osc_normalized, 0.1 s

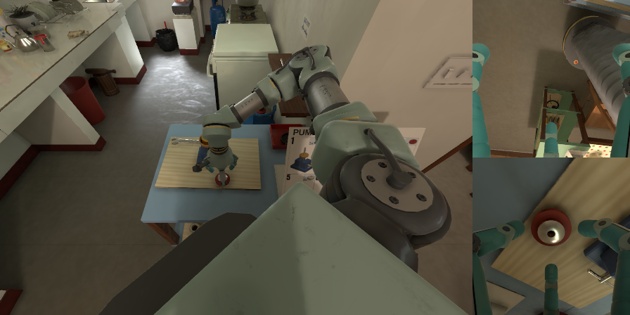R 402 -260 65, 0 0 -100, 84 -54 0, 69, tips 0 -42 144, 37 21 144, -37 21 144. L 421 231 428, 0 0 -100, 0 -100 0, 142, tips 0 82 147, 71 -41 147, -71 -41 147. Base. Head -41 53. Camera 83 -50 665, 45 -40 -80, -66 -75 0

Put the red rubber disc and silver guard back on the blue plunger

[0.000, 0.000, 0.000, 0.000, 0.000, 0.000, 0.03, 0.000, 0.000, 0.000, 0.000, 0.000, 0.000, 0.000, 0.000, 0.000, 0.000, 0.000, 0.000, 0.000, 0.000, 0.000, -1.00, 0.000, 0.000, 0.000, 0.000, 0.000, 0.000, 0.000, 0.000, 0.000, 0.000, 0.000, 0.000, 0.000, 0.000]
